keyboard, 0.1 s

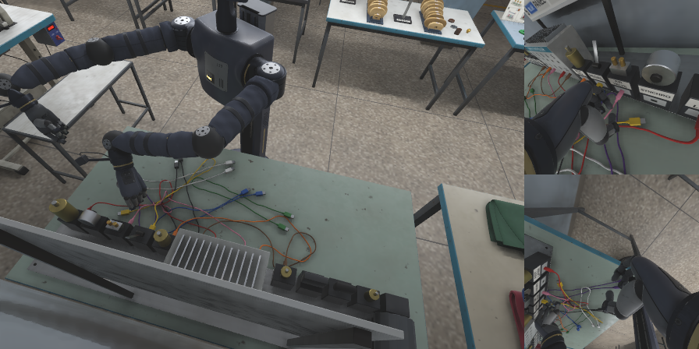R -681 709 621, 84 34 -41, -31 94 15, 10, tips 18 29 107, 18 65 108, 6 43 74, -10 41 66, -22 40 59. L -418 795 409, -20 97 -15, -58 0 81, 2, tips 17 -35 106, 18 -59 108, 7 -44 74, -10 -40 66, -21 -40 60. Base. Camera 862, 4 82 57, 100 -5 0

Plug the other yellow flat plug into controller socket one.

L> a8 f5 e3 j1
